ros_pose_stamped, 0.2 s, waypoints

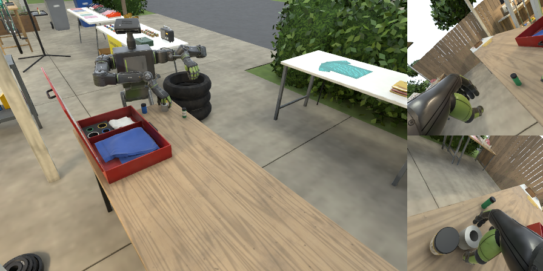R 460 118 46, 0 0 -100, 73 68 0, 70, tips 15 4 125, 24 89 125, 6 89 125, -10 40 66, -21 39 59. L 431 335 205, 34 5 -94, -93 -17 -34, 24, tips 15 -27 125, 21 -66 125, 4 -66 125, -12 -67 122, -28 -68 110. Base. Camera 2009 -193 890, -76 30 -58, 36 93 0
right_pose: {position: {x: 0.4595, y: 0.1178, z: 0.0460}, orientation: {x: 0.398, y: 0.917, z: 0.001, w: 0.001}}
right_gripper: {position: 0.0699}
right_thumb: {thumb_x: 0.0148, thumb_y: 0.0043, thumb_z: 0.1246}
right_index: {index_x: 0.0237, index_y: 0.0891, index_z: 0.1255}
right_middle: {middle_x: 0.0065, middle_y: 0.0892, middle_z: 0.1252}
right_ring: {ring_x: -0.0097, ring_y: 0.0402, ring_z: 0.0664}
right_little: {little_x: -0.0208, little_y: 0.0394, little_z: 0.0593}
left_pose: {position: {x: 0.4313, y: 0.3352, z: 0.2049}, orientation: {x: -0.755, y: 0.632, z: -0.113, w: 0.131}}
left_gripper: {position: 0.0241}
left_thumb: {thumb_x: 0.0150, thumb_y: -0.0272, thumb_z: 0.1246}
left_index: {index_x: 0.0209, index_y: -0.0662, index_z: 0.1254}
left_middle: {middle_x: 0.0042, middle_y: -0.0664, middle_z: 0.1250}
left_ring: {ring_x: -0.0125, ring_y: -0.0666, ring_z: 0.1218}
left_little: {little_x: -0.0278, little_y: -0.0684, little_z: 0.1095}
base: {forward: 0.0000, left: 0.0000, turn_left: 0.000}

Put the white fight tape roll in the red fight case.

right_pose: {position: {x: 0.4591, y: 0.1181, z: 0.0449}, orientation: {x: 0.398, y: 0.917, z: 0.001, w: 0.001}}
right_gripper: {position: 0.0610}
right_thumb: {thumb_x: 0.0148, thumb_y: 0.0082, thumb_z: 0.1246}
right_index: {index_x: 0.0237, index_y: 0.0842, index_z: 0.1255}
right_middle: {middle_x: 0.0065, middle_y: 0.0843, middle_z: 0.1252}
right_ring: {ring_x: -0.0097, ring_y: 0.0402, ring_z: 0.0666}
right_little: {little_x: -0.0205, little_y: 0.0394, little_z: 0.0590}
left_pose: {position: {x: 0.4314, y: 0.3352, z: 0.2049}, orientation: {x: -0.755, y: 0.632, z: -0.114, w: 0.132}}
left_gripper: {position: 0.0240}
left_thumb: {thumb_x: 0.0150, thumb_y: -0.0273, thumb_z: 0.1246}
left_index: {index_x: 0.0209, index_y: -0.0667, index_z: 0.1249}
left_middle: {middle_x: 0.0042, middle_y: -0.0665, middle_z: 0.1249}
left_ring: {ring_x: -0.0125, ring_y: -0.0668, ring_z: 0.1218}
left_little: {little_x: -0.0277, little_y: -0.0686, little_z: 0.1095}
base: {forward: 0.0000, left: -0.0002, turn_left: 0.000}
